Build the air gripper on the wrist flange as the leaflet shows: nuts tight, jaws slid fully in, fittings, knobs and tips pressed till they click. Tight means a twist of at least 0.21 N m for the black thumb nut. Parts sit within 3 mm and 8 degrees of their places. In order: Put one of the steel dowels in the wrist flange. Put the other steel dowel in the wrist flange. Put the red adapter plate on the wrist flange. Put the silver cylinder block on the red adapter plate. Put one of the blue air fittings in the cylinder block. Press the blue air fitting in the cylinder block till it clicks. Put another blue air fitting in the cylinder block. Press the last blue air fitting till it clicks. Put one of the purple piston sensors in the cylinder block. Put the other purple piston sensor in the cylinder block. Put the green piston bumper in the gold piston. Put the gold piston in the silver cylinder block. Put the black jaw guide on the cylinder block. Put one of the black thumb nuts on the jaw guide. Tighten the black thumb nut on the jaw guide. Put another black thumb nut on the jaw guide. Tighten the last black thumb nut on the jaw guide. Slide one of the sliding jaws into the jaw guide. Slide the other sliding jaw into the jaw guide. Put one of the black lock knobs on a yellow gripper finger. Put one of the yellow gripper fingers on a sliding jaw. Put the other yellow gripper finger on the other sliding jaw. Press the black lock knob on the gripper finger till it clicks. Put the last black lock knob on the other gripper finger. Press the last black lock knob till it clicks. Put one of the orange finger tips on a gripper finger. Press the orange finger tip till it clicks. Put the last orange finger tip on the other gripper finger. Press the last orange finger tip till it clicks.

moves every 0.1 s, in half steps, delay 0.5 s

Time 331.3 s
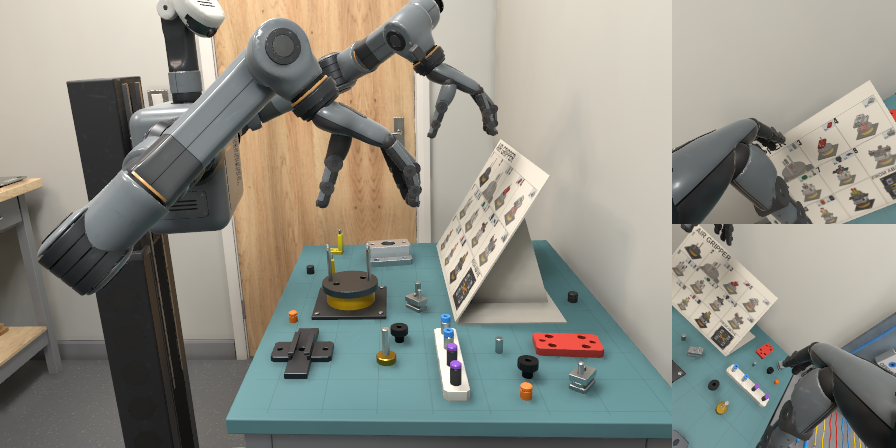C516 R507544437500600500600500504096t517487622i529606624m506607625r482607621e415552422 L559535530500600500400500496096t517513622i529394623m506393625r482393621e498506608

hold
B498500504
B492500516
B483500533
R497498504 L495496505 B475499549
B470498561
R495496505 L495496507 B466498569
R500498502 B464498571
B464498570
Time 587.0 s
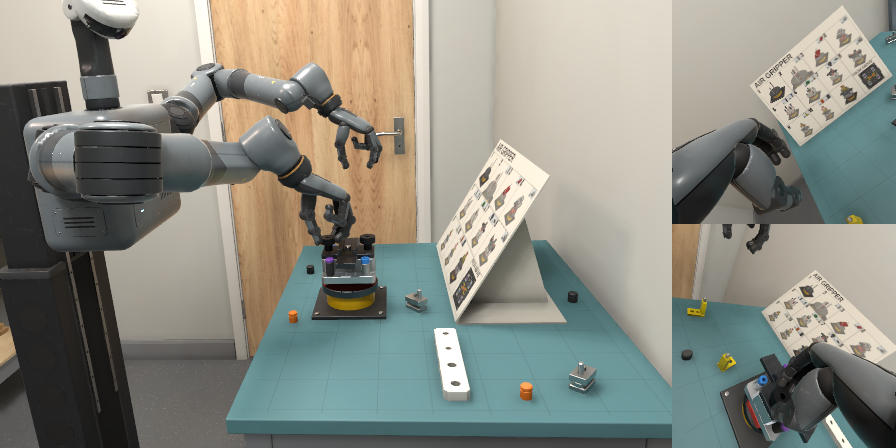C516 R489579507499600501591500541019t515528623i525564624m506564624r486543556e435522410 L509558584500600500400500510041t517482624i526424625m506424625r487460566e413508645

R503498495498510500500
R503498496498508500500
R503498496500508500500
R503498495500514500500
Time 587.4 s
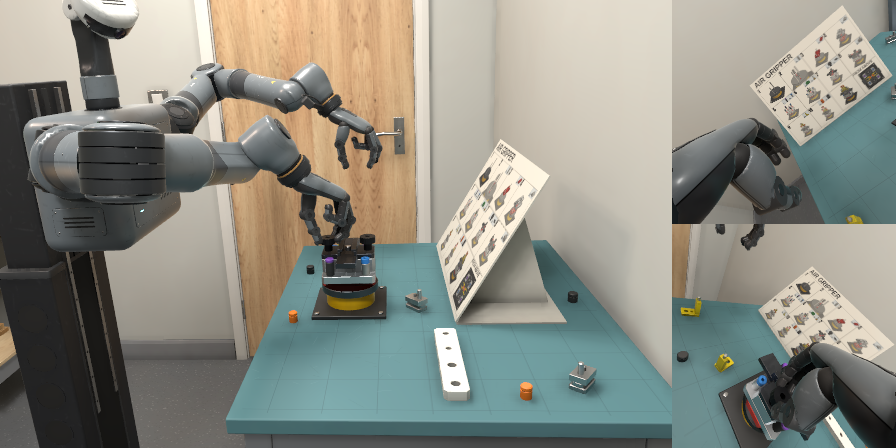C516 R489579507499600501593501537019t515528623i525564624m506563624r486543556e436523411 L509558584500600500400500510041t517482624i526424625m506424625r487460566e413508645

R503498495500518500500
R503498495498516500500
R503498495498512500500e508494510
R503498495500510500500
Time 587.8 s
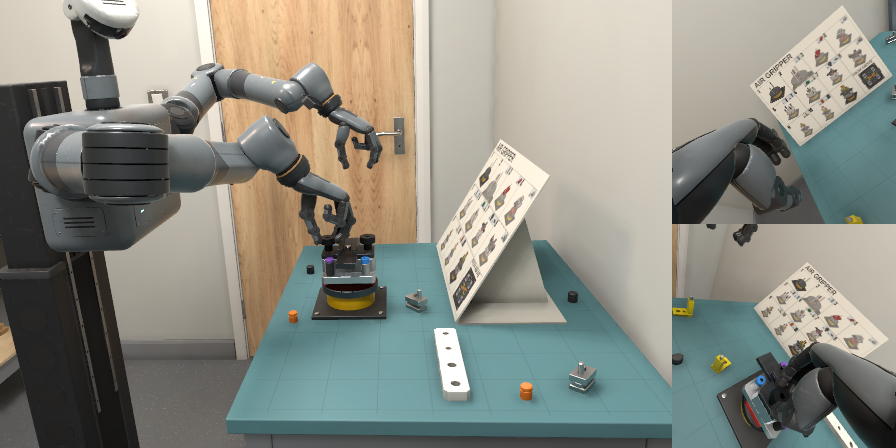C516 R489579507499600501595501533019t516528623i525564624m506563624r486543556e437523411 L509558584500600500400500510041t517482624i526424625m506424625r487460566e413508645

R503498495500510500500
R500500498500498500500
hold
hold
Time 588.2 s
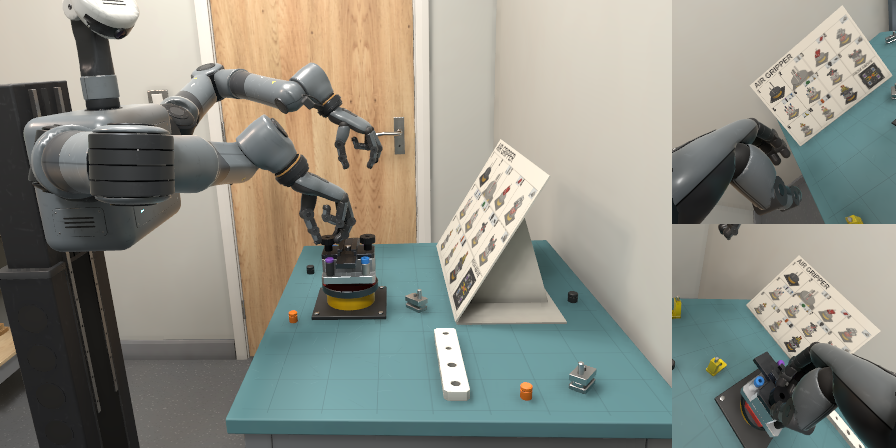C516 R489579507499600501597501524019t516528623i525564624m506563624r486543556e438523413 L509558584500600500400500510041t517482624i526424625m506424625r487460566e413508645

hold
hold
R500500498500516500500
R500500500500526500500t511543478m500479489
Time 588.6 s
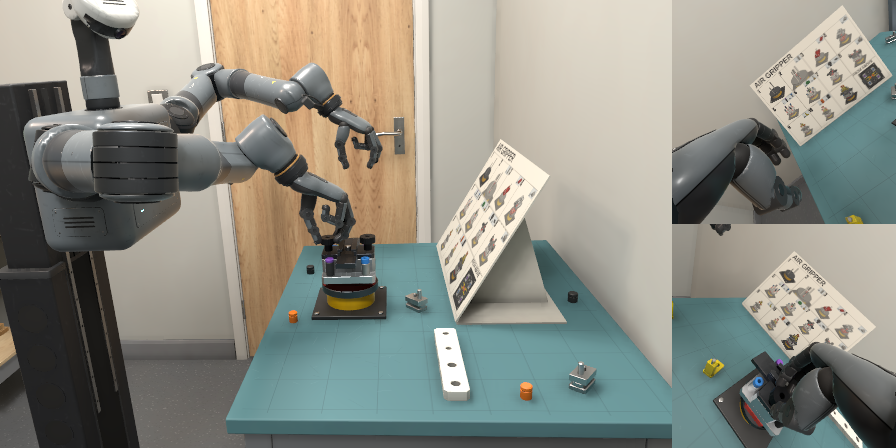C516 R489579507499600501597501523019t516528623i525565624m506563624r486543556e438523413 L509558584500600500400500510041t517482624i526424625m506424625r487460566e413508645

R500500500498520500500
hold
R500500498500504500500
hold
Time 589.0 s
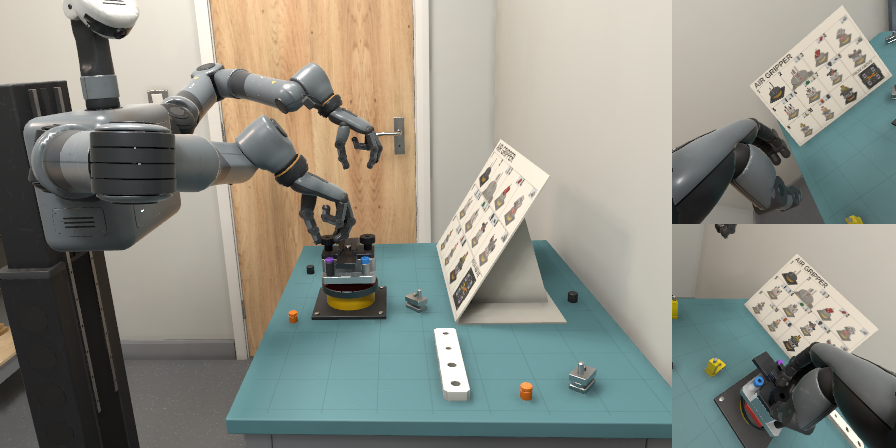C516 R489579507499600501597501522019t516528623i525565624m506563624r486543556e439523413 L509558584500600500400500510041t517482624i526424625m506424625r487460566e413508645

Rt509534486i499484494m500484492
Rt503512497i499494499m500494498
Rt500499500i500501500m500501500
Rt500499500i500501500m500501500
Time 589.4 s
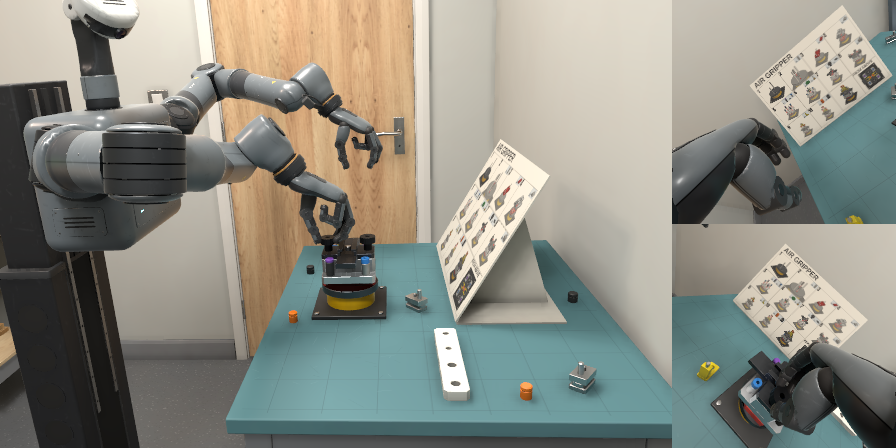C516 R489579507499600501599501512020t516528623i525564624m506563624r486543556e441524415 L509558584500600500400500510041t517482624i526424625m506424625r487460566e413508645

Rt500499500i500502500m500502500
Rt500499500i500502500m500502500
Rt501495500i500505500m500505500r500499502
Rt501494500i501508500m500506500r500499505
Rt501496500i501506500m500505500r500499505
Rt500499500i500501500r500499505
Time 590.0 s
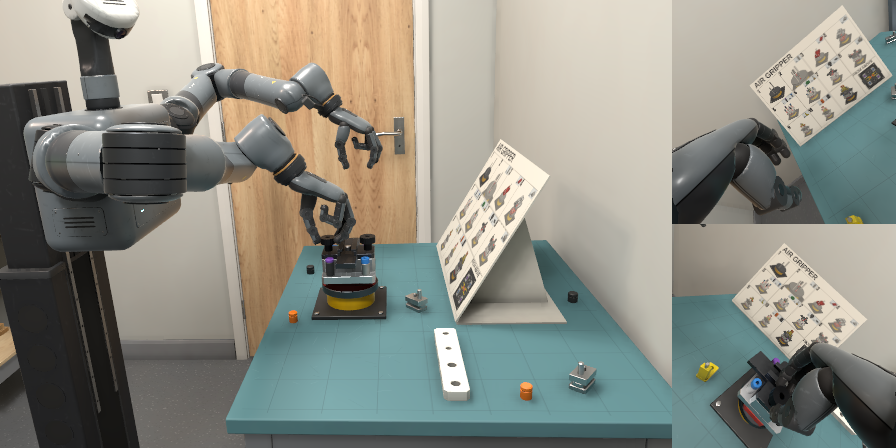C516 R489579507499600501599501511025t516525624i525567625m506565625r486543556e441524415 L509558584500600500400500510041t517482624i526424625m506424625r487460566e413508645

Rt500501500i500498500r500499505
Rr500499505
hold
hold
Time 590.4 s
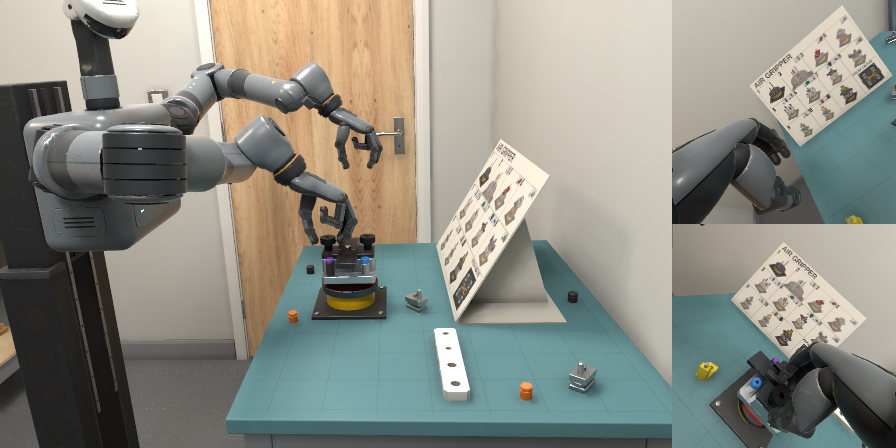C516 R489579507499600501599501511037t517520624i526574625m506571625r487542560e441524415 L509558584500600500400500510041t517482624i526424625m506424625r487460566e413508645

R500486500
R498474500
R498464500
R498464502
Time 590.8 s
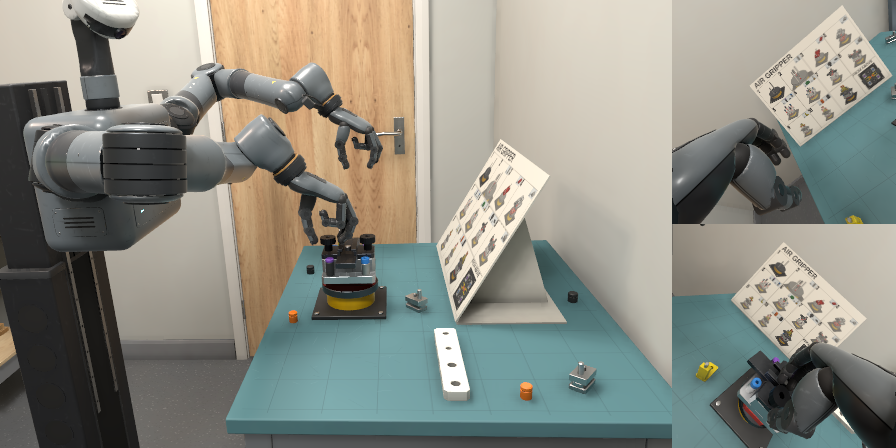C516 R489579507499600501599501511035t517520624i526573625m506572625r487540566e441524415 L509558584500600500400500510041t517482624i526424625m506424625r487460566e413508645

R500476500
hold
hold
R500500500
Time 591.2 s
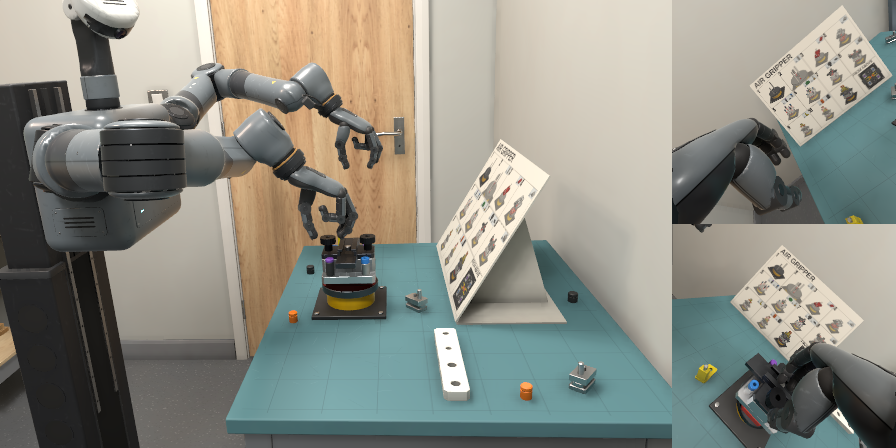C516 R489575507499600501599501511035t517521624i526572625m506572625r487540566e440521415 L509558584500600500400500510041t517482624i526424625m506424625r487460566e413508645

hold
Rt500497501i501505501m500496498
Rt500487501i502516502m500483487
Rt500475500i502526500m500474470
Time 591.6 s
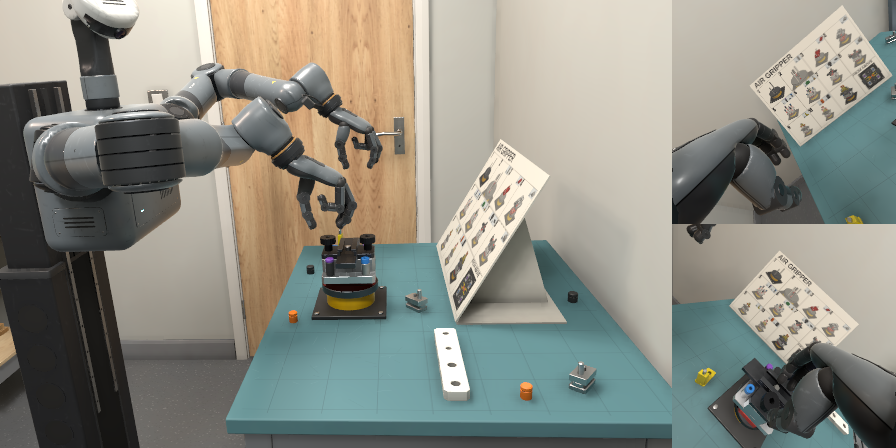C516 R489572507499600501599501511035t517521624i526572625m506572625r487540566e440520415 L509558584500600500400500510041t517482624i526424625m506424625r487460566e413508645

Rt500472498i502526498m500477462
Rt500479497m500489469
Rm500497483
Rm500499493
Rm500500495
R500496500t500502501i500497501m500501497
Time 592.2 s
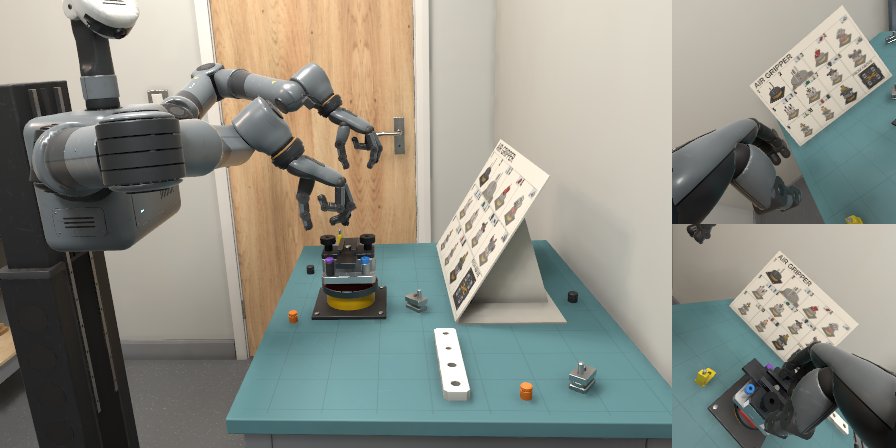C516 R489572507499600501599501511052t517503625i528594626m506549602r487540566e440520415 L509558584500600500400500510041t517482624i526424625m506424625r487460566e413508645

R503484496500498502500t500508502i499492501m500501498
R509472487t500511502i499488501
R521476467500496500500t500511501i499490500
R535490446500492500500t500511500
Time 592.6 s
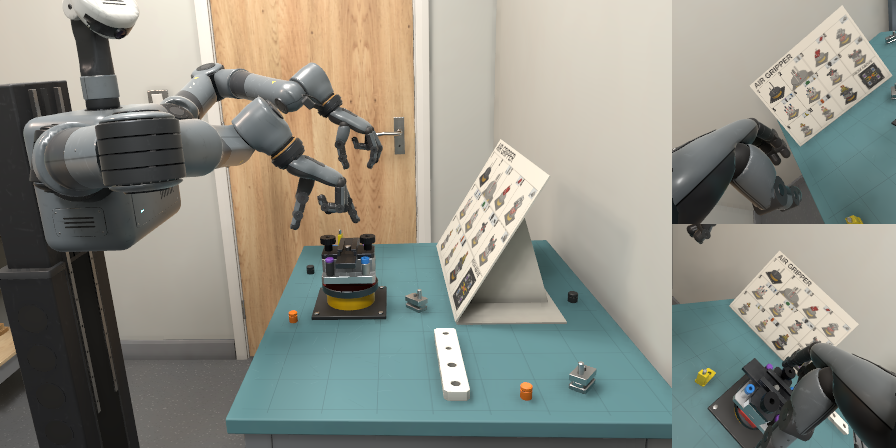C516 R489572507499600501599501511070t517487622i529605624m506543578r487540566e440520415 L509558584500600500400500510041t517482624i526424625m506424625r487460566e413508645

R553510429500488500500t500510500i499494499e454498466
R566526424500486500500t500510499i499491499e459500471
R580534438502486500500t500511500i499490500
R591536463502486500500t500510500i499489500
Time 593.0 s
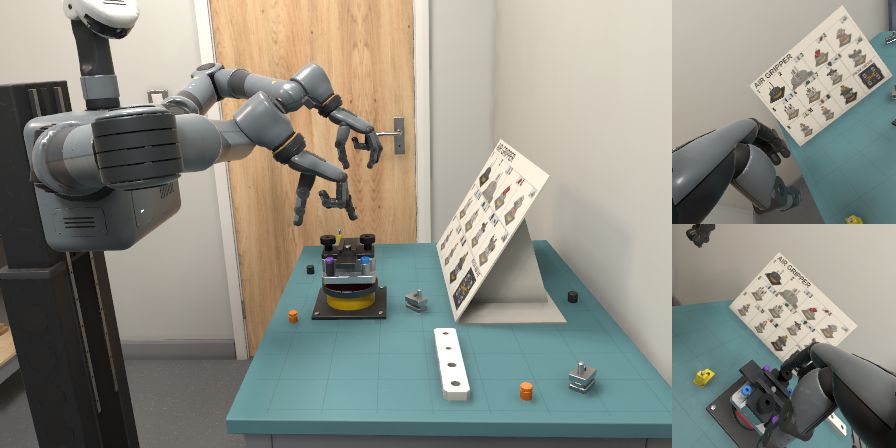C516 R491568505499600501599501512055t517496624i528593627m506544575r487540566e437518413 L509558584500600500400500510041t517482624i526424625m506424625r487460566e413508645

R598538497500484500500t500502500i500496500
R600540520500484500500t501516498i499483497m500500498r500500498
R586552529500486500500t500499500i500496500m500500499r500500501
R568566528500488498500t500502500m500500501r500500501
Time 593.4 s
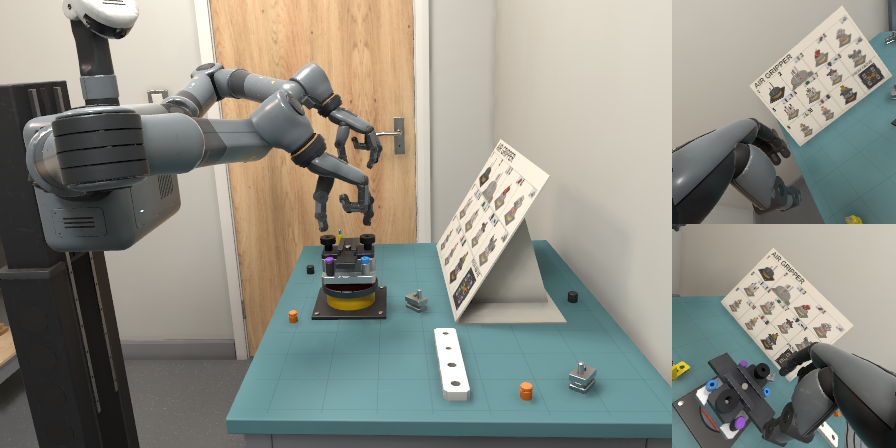C516 R503571490499600500598501521038t517509624i527583625m506544575r487540566e430519407 L509558584500600500400500510041t517482624i526424625m506424625r487460566e413508645

R545572519500490498500m500500501e534534531
R524570511500492498500i500502500
R509558506
R501546504500498498500
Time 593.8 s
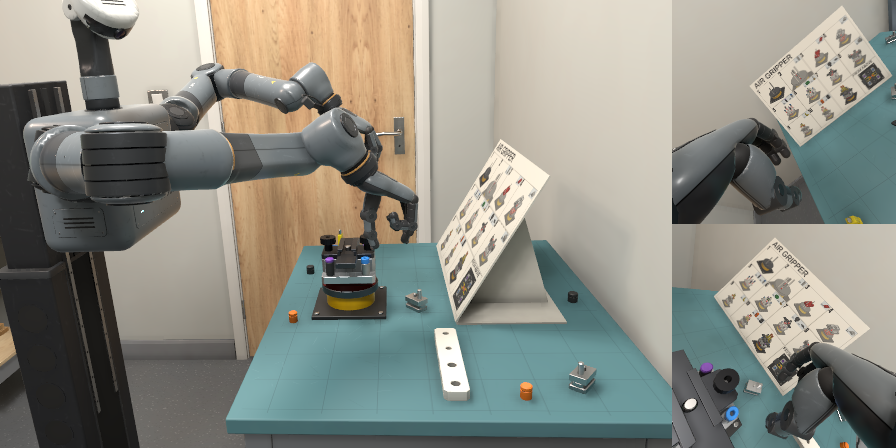C516 R523580490498600501595502532019t517521623i526569624m506544574r487540566e441525415 L509558584500600500400500510041t517482624i526424625m506424625r487460566e413508645

R500522502
R500508502
hold
hold
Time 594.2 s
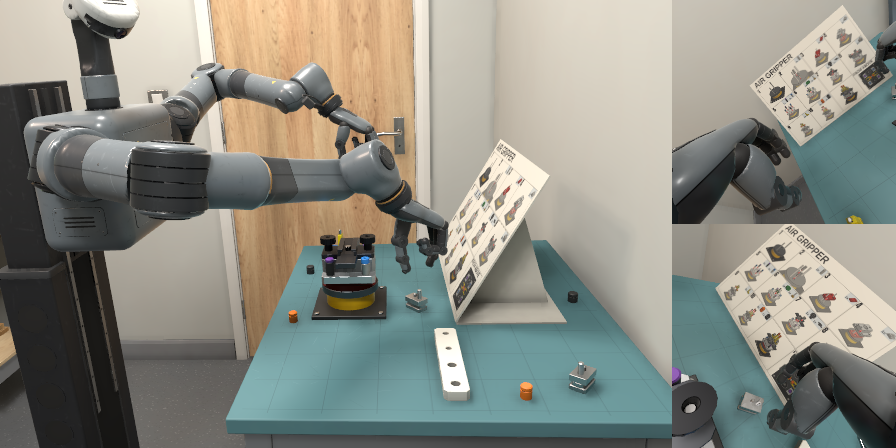C516 R532595493498600500592502538022t517519624i526573625m506544575r487540567e446532420 L509558584500600500400500510041t517482624i526424625m506424625r487460566e413508645

R498512498
R498526498500502498500
R498536498
R500538500
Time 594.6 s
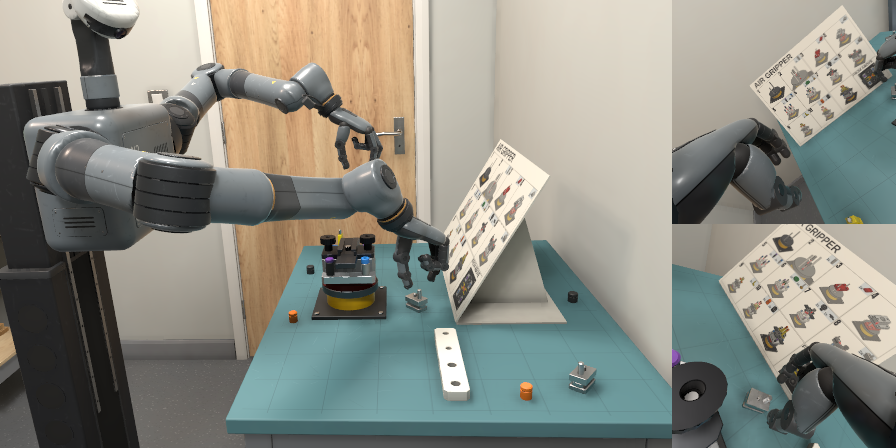C516 R532599494499600501592501539022t517519623i526573625m506544575r487540567e446534421 L509558584500600500400500510041t517482624i526424625m506424625r487460566e413508645

R500532500
R500524500
R500512500
R500504500
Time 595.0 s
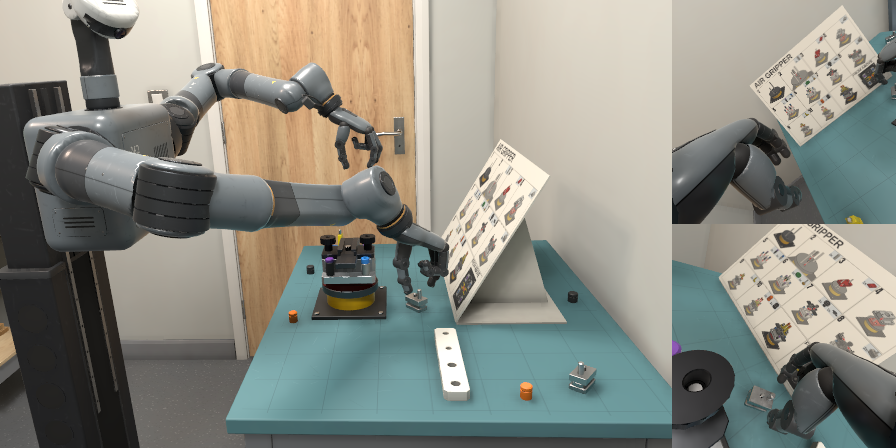C516 R532604493499600501593500538023t517519623i526573625m506544575r487540567e446537421 L509558584500600500400500510041t517482624i526424625m506424625r487460566e413508645

hold
hold
Rt500505500i500496500
hold
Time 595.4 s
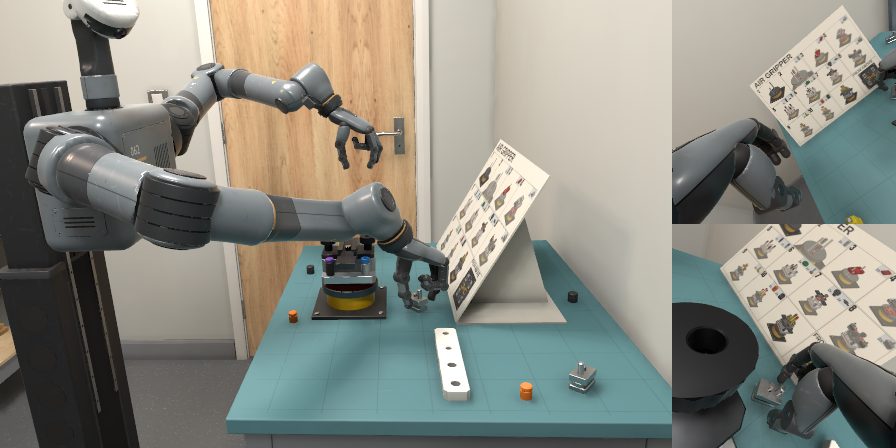C516 R532609493499600501592500538023t517519623i526573625m506544575r487540567e446540421 L509558584500600500400500510041t517482624i526424625m506424625r487460566e413508645

Rt500505500i500496500
Rt500504500i500495500
Rt500504500
Rt500504500i500495500
Rt500504500i500499500
Rt500504500i500501500
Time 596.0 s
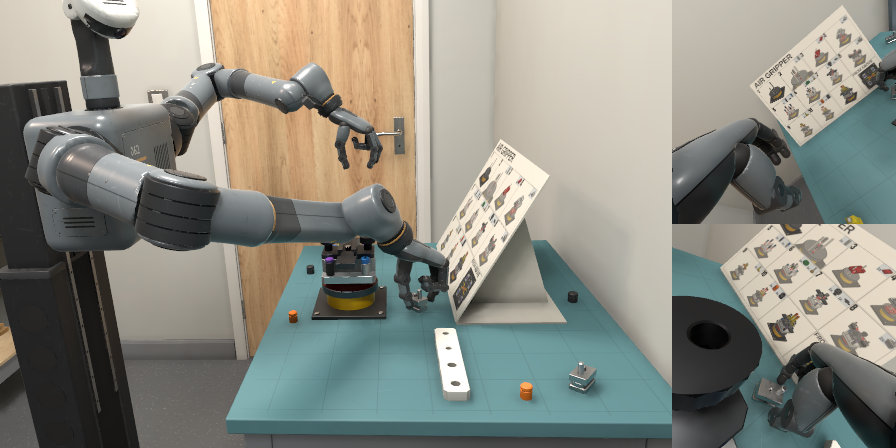C516 R532609493499600501592500538017t517523623i526570625m506544575r487540567e446540421 L509558584500600500400500510041t517482624i526424625m506424625r487460566e413508645

Rt500507498i499492497m500500499r500500499
Rt501514495i498482494m500500497r500500497
Rt502521493i498476491
Rt503521493m500500497r500500497
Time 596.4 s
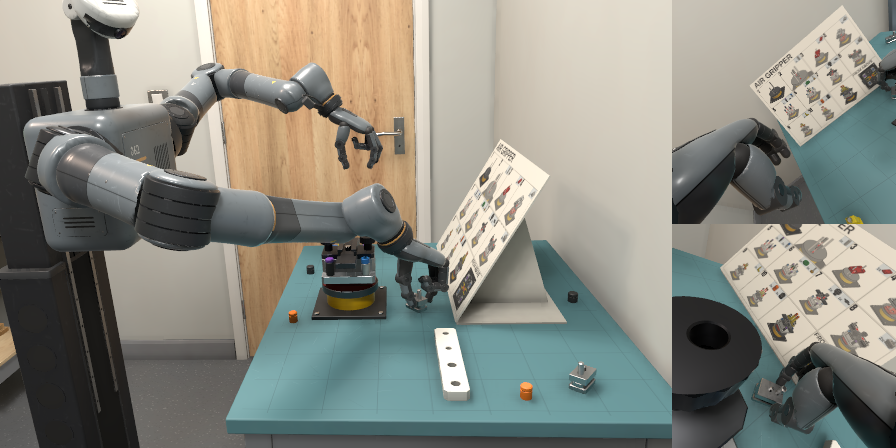C516 R532609493499600501592500538010t517528624i525565625m506544575r487540567e446540421 L509558584500600500400500510041t517482624i526424625m506424625r487460566e413508645

Rm500500497r500500497
Rt506522493m500500497r500500497
Rm500500497r500500497
hold
